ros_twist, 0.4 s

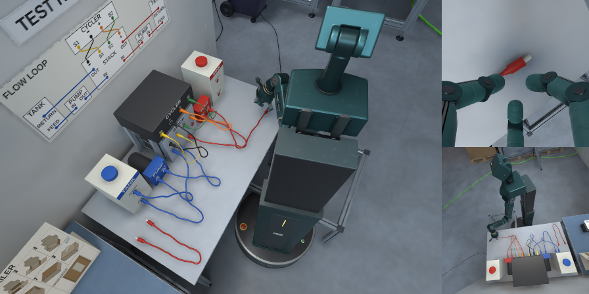R 432 180 901, 19 -8 -98, 12 -99 10, 28, tips 0 -22 152, 19 11 152, -19 11 152. Base. Camera -508 115 2055, 47 18 -86, 25 -97 -6

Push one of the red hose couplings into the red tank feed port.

twist: {linear: {x: 0.022, y: -0.009, z: -0.080}, angular: {x: 0.00, y: 0.00, z: 0.00}}
gripper: {position: 0.028}
thumb: {thumb_x: 0.000, thumb_y: 0.000, thumb_z: 0.000}
index: {index_x: 0.000, index_y: 0.000, index_z: 0.000}
middle: {middle_x: 0.000, middle_y: 0.000, middle_z: 0.000}
cmd_vel: {linear: {x: 0.000, y: 0.000}, angular: {z: 0.000}}
